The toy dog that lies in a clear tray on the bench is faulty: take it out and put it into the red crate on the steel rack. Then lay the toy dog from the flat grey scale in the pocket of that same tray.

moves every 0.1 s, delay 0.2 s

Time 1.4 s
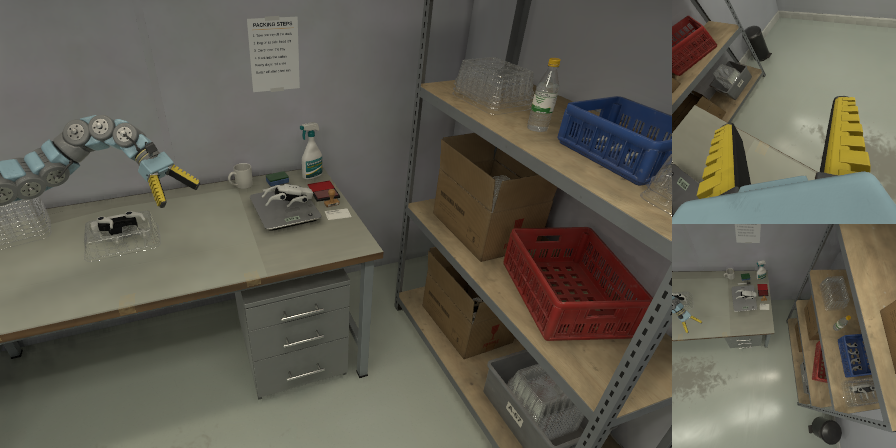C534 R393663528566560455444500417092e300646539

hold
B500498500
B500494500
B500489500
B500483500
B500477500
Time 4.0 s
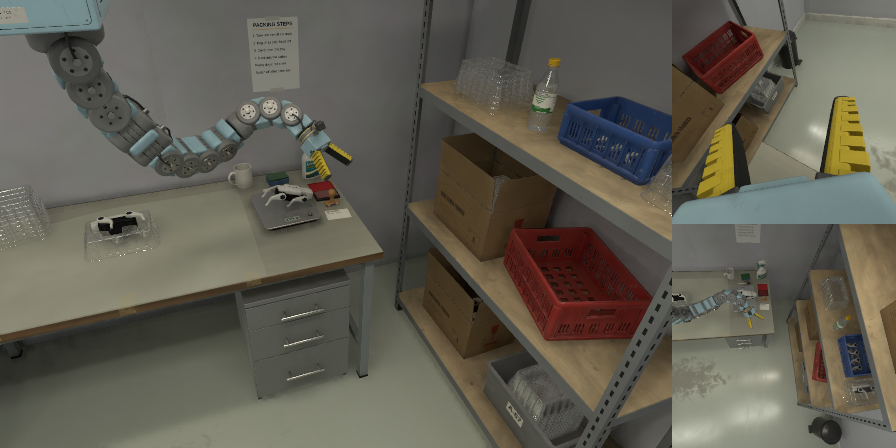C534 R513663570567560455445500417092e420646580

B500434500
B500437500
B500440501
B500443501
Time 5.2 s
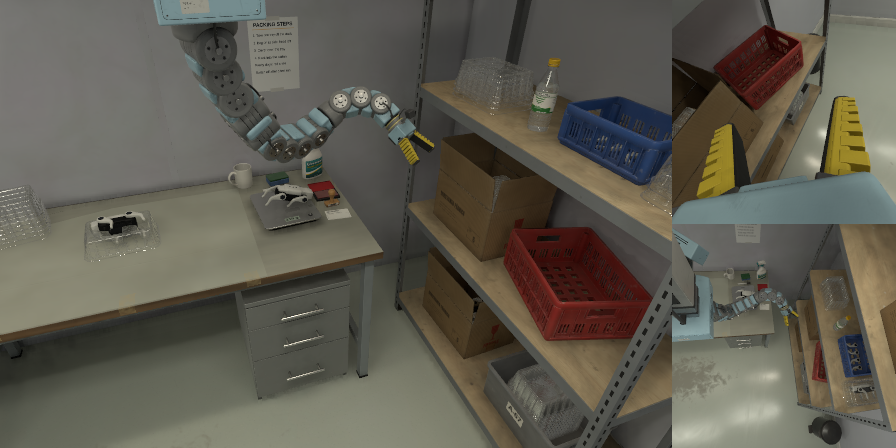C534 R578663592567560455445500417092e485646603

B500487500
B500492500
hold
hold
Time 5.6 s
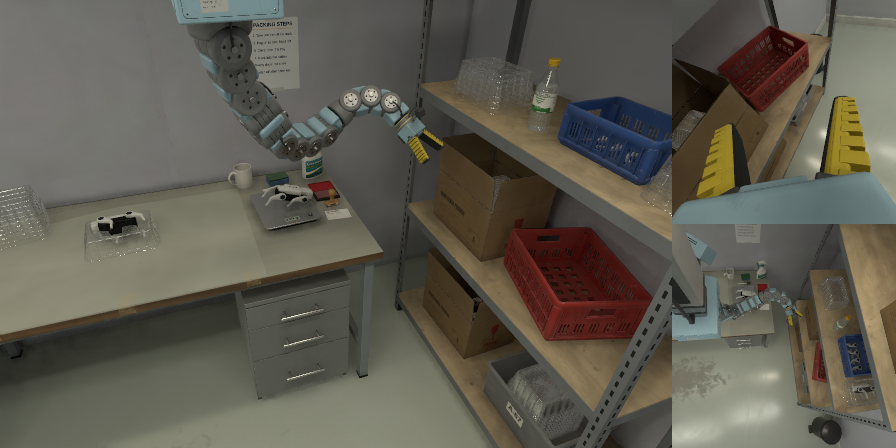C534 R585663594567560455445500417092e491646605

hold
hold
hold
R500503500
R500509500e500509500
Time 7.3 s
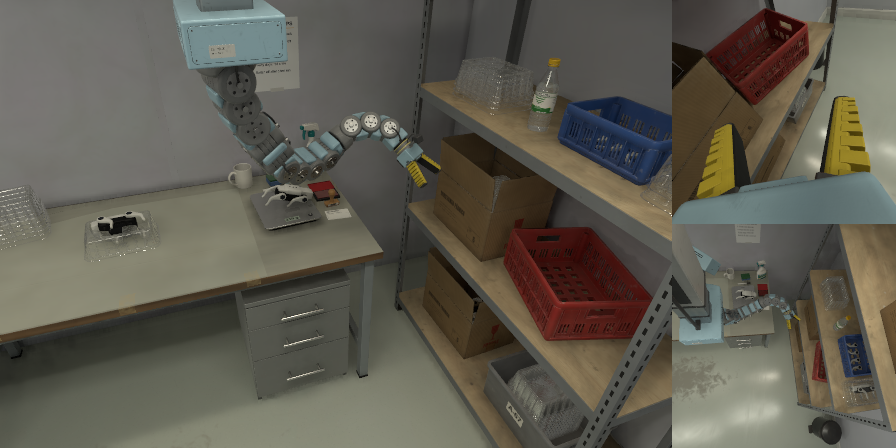C534 R585687594567560456445500417092e491670605

hold
hold
hold
R496502511502498500497
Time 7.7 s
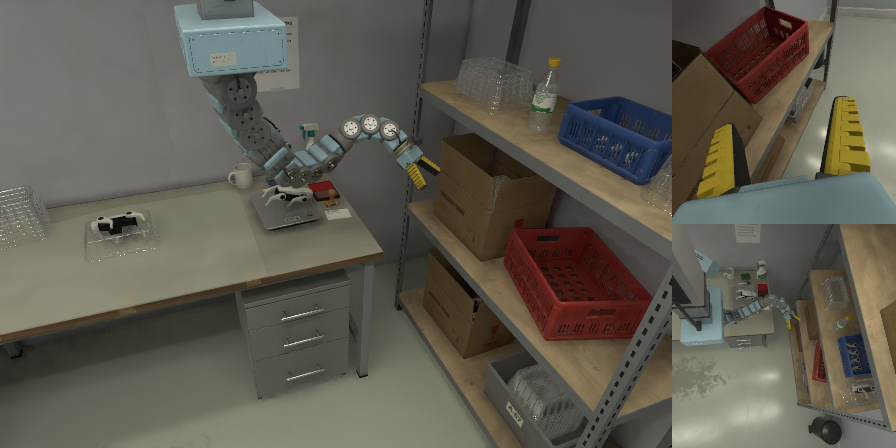C534 R585688594567560456445500417092e492670605

R491503523504497501490
R486504534505495502500
R485504541506493502491
R481505546507492502500
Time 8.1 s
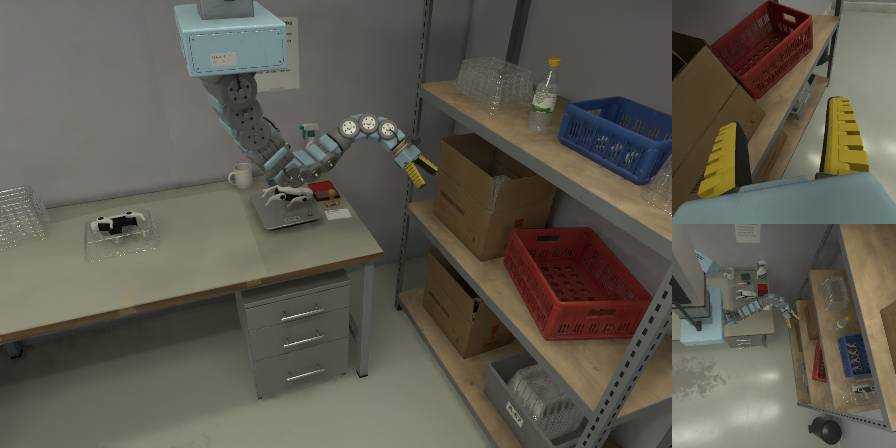C534 R583688599567562459447502415082e490670607

R478505549508492503500e479492517
R475505549508492503500e478491517
R474504548508493503500e479492515
R472505546508493504500e479492513
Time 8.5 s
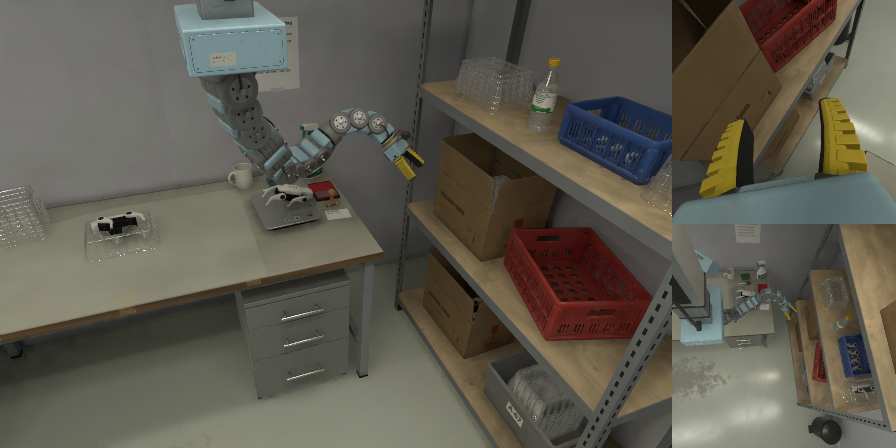C534 R573690622569568475458510410074e479666615

R471504544507492504500e479492512
R468504543507492505500
R466504542507493505500
R465504541507493505500
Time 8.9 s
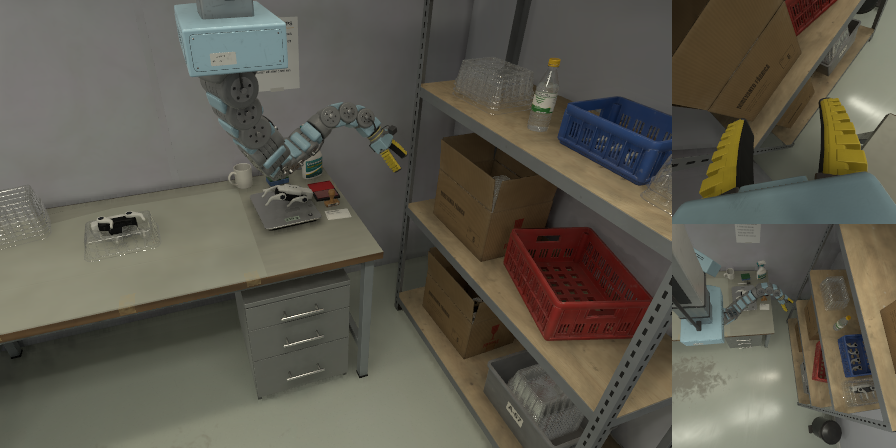C534 R561692643567574491467518407074e470663621

R463504540507493505500
R461504537507493505500
R459504536506493506500e475491507
R458504534505493506500e477491506
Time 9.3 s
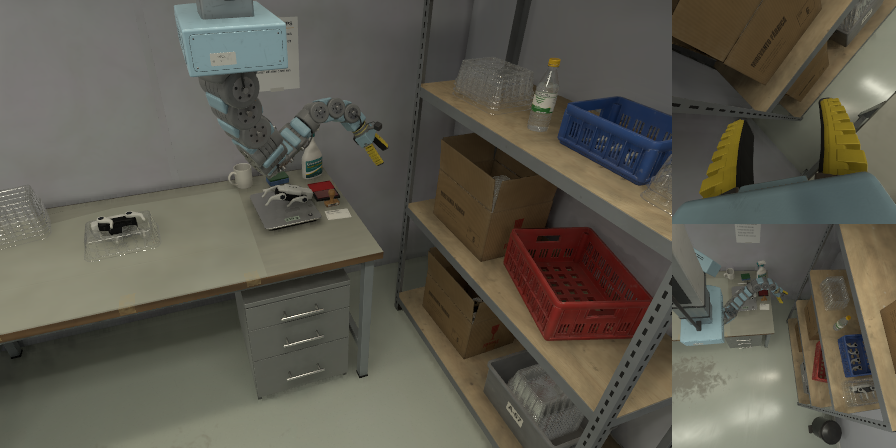C534 R545694661562579506475526407074e460661625

R458503534506493506500e477491504
R456503531506493507500
R456504529505493507500
R454503528505494507500
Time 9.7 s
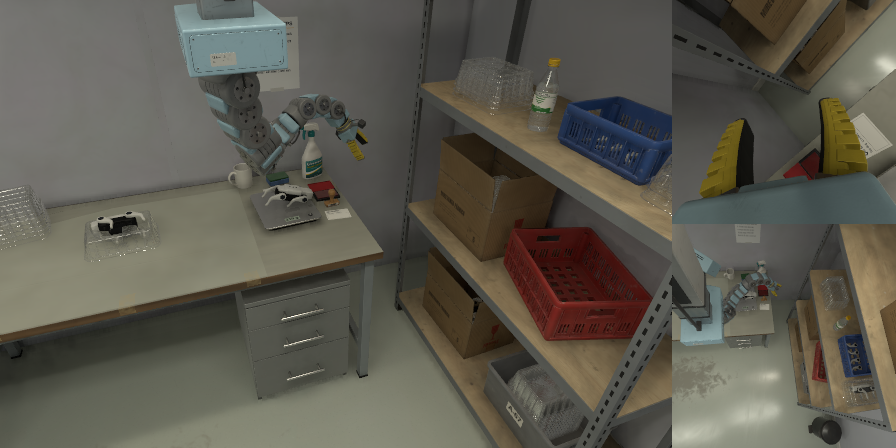C534 R525696676553583519482532407074e449657627

R452503526504494507500
R451504523504494507500
R451504522504493507500
R450505519503493508500
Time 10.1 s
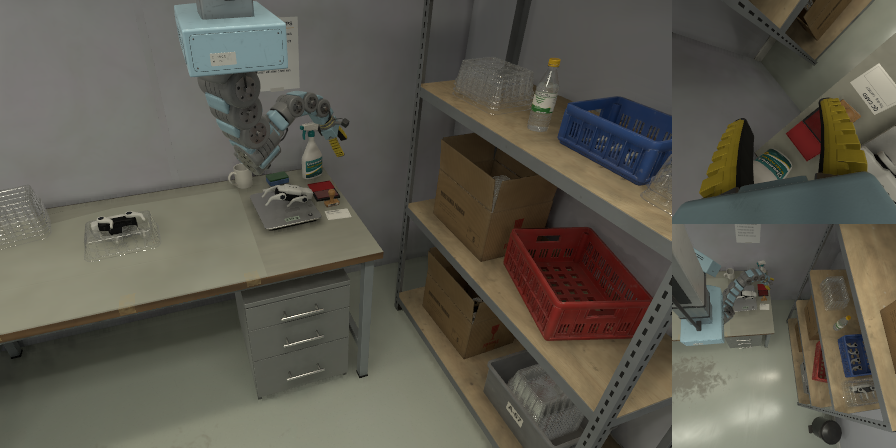C534 R504697688542586529488537408074e439655628

R449504517503494508500
R447505515503494508500
R447506513502494508500
R447505511501494508500
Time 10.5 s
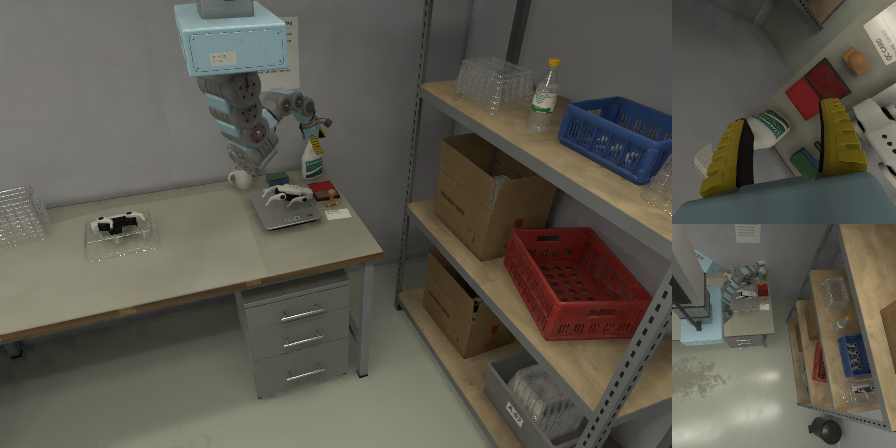C534 R482699697529588537492540409074e429653627

R447505509501494508500
R446506506501494509500
R446506504501494509500
R446505503501494508500
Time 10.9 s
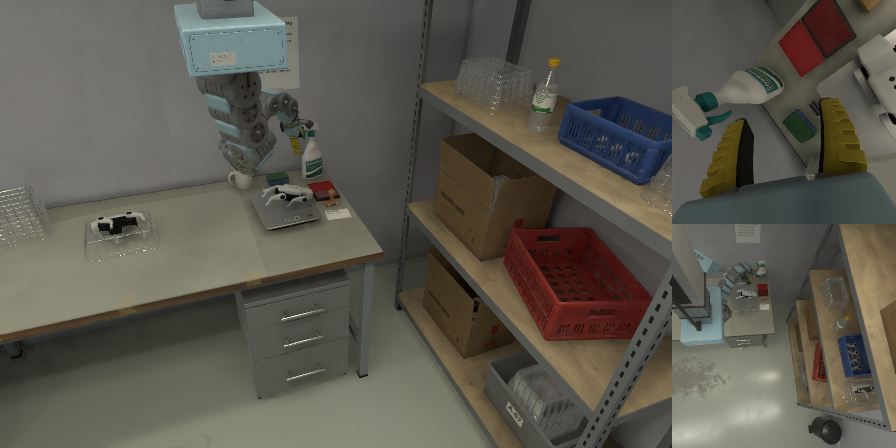C534 R461701701517590540495542409074e422652626

R447505500500494508500
R447505498500494508500
R446505496499494509500
R446506493499494509500
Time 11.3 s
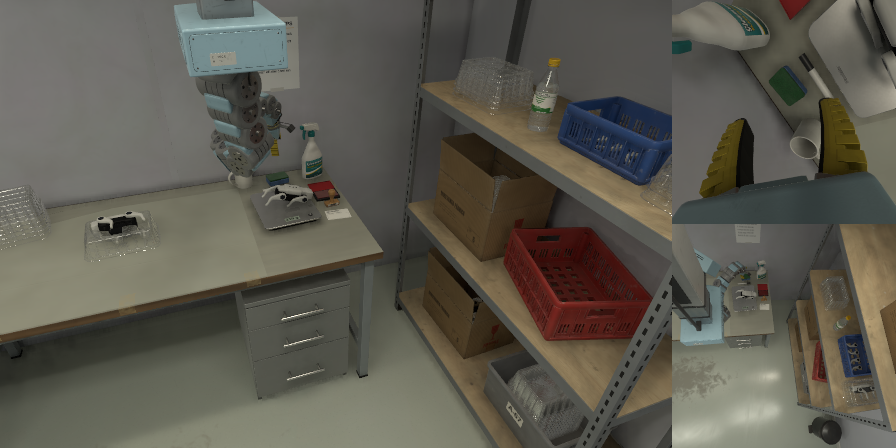C534 R434704702500591542499542409074e411652622

R448506491499495508500
R447507489498495508500
R447506487497494508500
R448506485497494508500
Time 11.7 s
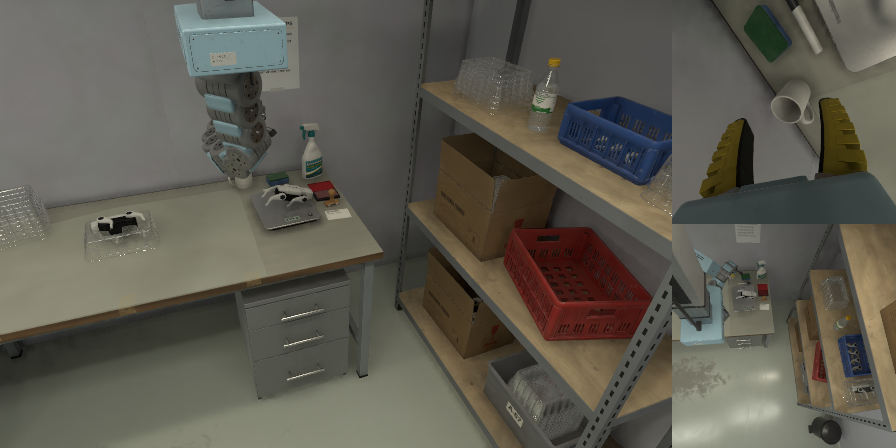C534 R410707699485590540501540409074e403653618

R449507483497494508500
R450507481497494508500
R450506479496494508500
R451506477496494508500
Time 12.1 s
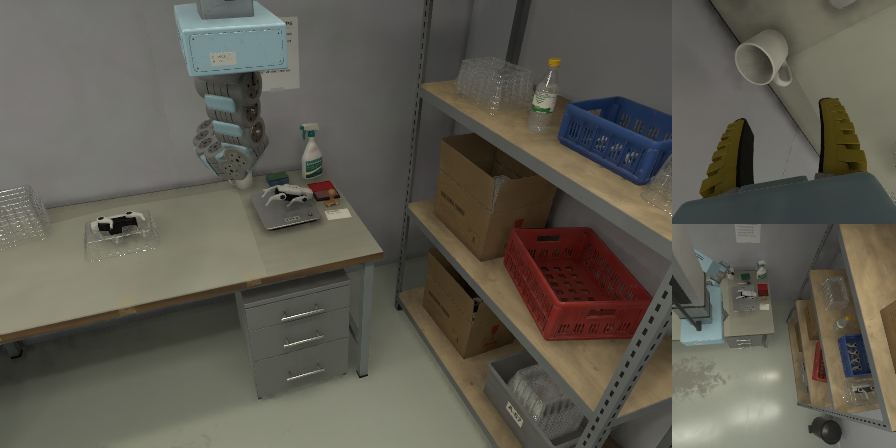C534 R387710692471589534505537407074e395655613

R453506475496494507500
R454507472495494507500
R454507471495494507500
R456507470494494507500
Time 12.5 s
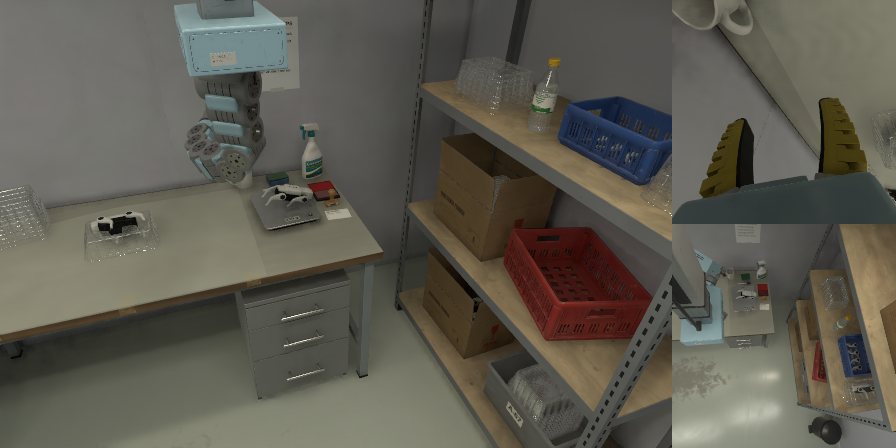C534 R365713681459587525509532406074e388657607

R457507468494494507500
R459506466494494507500
R460506464494494506500
R462505463494494506500e493529486
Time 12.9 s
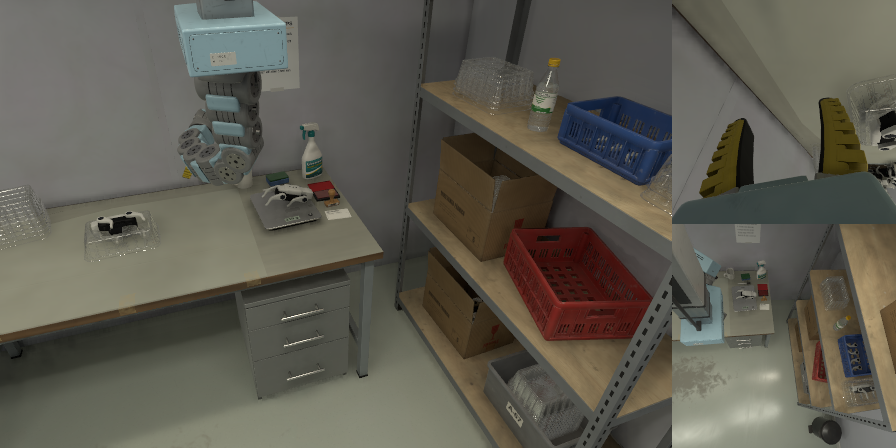C534 R348715670449585515514525404074e384659602

R462505461493493506500e494531486
R461505457492492505500e494523486
R463506456492493505500
R469507456492494505500
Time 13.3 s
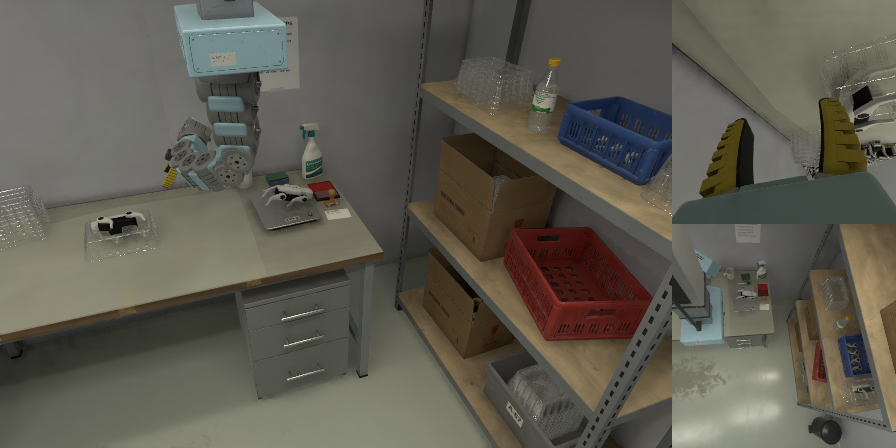C534 R331718653441581502521518404074e380667596

R470506455492494505500
R473505457492493504500e494508486
R476503460492494503500
R481503467494495502500
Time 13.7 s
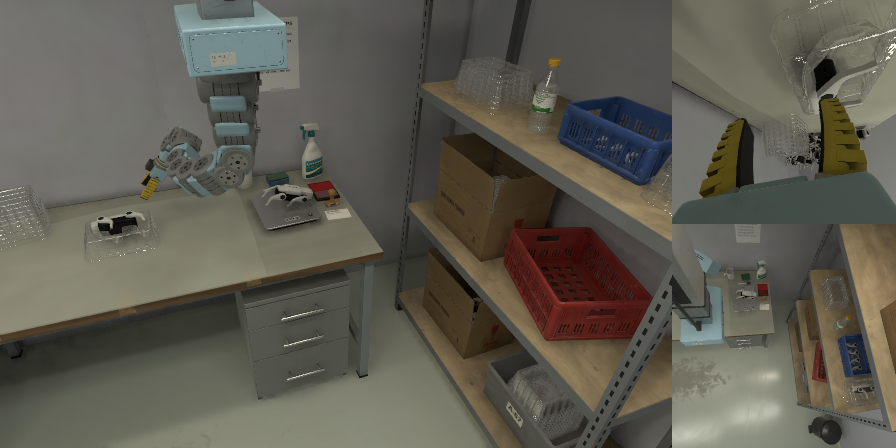C534 R314721631435575485530507405074e375671587

R486502475495496502500
R493501486
R498500496499499501500
R500500500
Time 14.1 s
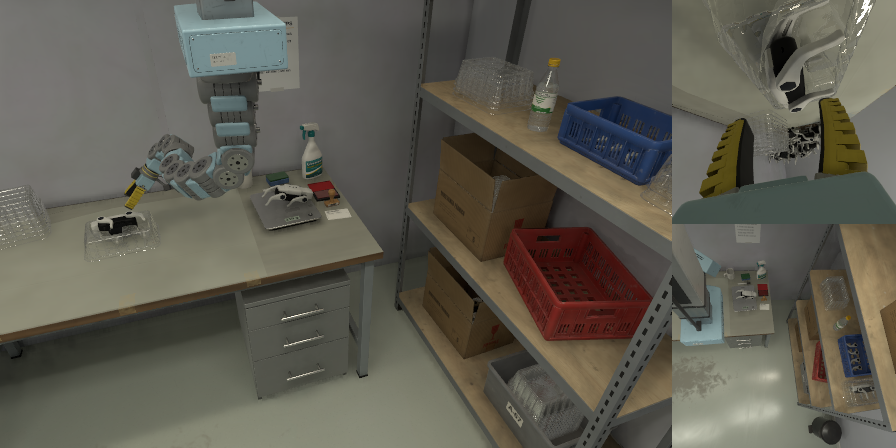C534 R306722619435571475537500407074e373672583

hold
R500501500
R494508498
R488515496
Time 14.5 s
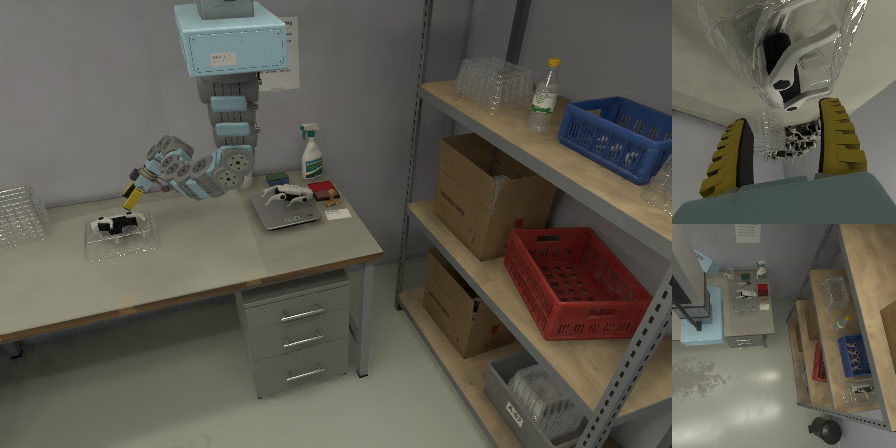C534 R306722618434571473537500407074e373672583

R485521494
R484523493
R486522495
R489518497
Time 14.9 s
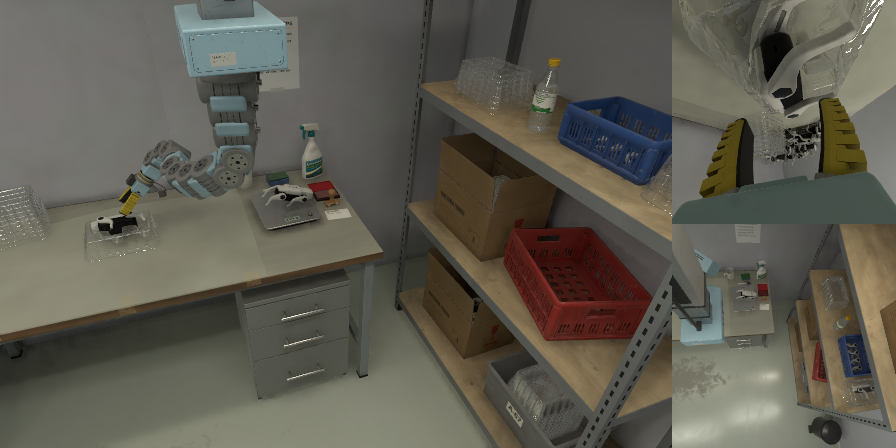C534 R300730615435571473538499407074e373676585

R493514497
R497510497
R498507498
hold
